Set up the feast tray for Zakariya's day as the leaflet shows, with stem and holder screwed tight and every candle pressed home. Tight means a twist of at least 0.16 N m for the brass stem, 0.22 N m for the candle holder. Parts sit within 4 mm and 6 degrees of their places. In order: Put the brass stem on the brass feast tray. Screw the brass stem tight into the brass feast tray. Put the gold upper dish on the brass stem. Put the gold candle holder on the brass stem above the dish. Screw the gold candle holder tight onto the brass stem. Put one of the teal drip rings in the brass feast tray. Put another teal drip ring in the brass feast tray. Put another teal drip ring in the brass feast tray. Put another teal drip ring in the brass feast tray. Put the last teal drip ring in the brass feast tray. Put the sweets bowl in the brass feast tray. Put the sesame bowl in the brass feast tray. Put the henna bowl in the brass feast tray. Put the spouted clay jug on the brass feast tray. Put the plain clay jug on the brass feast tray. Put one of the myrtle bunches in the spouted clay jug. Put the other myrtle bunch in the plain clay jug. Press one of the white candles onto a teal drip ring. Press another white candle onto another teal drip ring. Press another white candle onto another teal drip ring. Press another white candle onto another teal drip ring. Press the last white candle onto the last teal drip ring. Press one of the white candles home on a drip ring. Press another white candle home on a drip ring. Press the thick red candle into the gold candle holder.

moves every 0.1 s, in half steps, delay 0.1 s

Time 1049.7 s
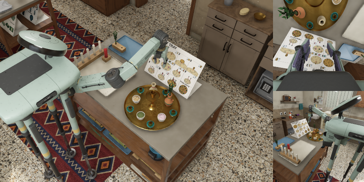C551 R548819569506599512408500539054e480792507

R436504595502482500500
R436504595502482502500e516512531
R438506593500480502500e519516540
R438508591500480500500e513508543
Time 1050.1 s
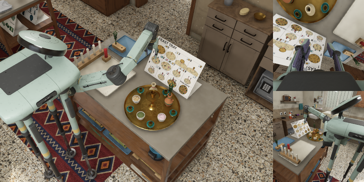C551 R535820589504599513404500527054e482792513

R436508593502482500500
R436506593502482500500
R436506593500482502500
R436508593500482502500
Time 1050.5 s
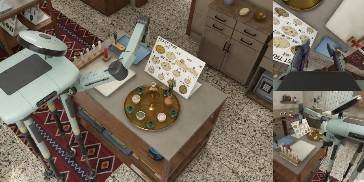C551 R521821609502599514401500513054e484792523

R438510593500482500500
R438510595502482500500
R438510593502482500500
R436512591500482500500
